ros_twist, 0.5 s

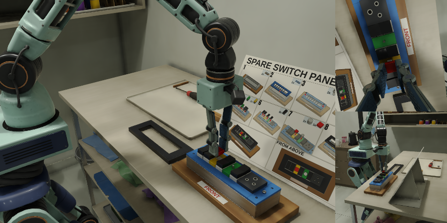R 394 -372 116, 0 1 -100, -100 1 0, 20. Base. Camera -73 -866 545, 49 76 -44, 82 -56 -6

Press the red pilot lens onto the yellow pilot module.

twist: {linear: {x: 0.000, y: -0.003, z: -0.014}, angular: {x: 0.00, y: 0.00, z: 0.00}}
gripper: {position: 0.012}
cmd_vel: {linear: {x: 0.000, y: 0.000}, angular: {z: 0.000}}
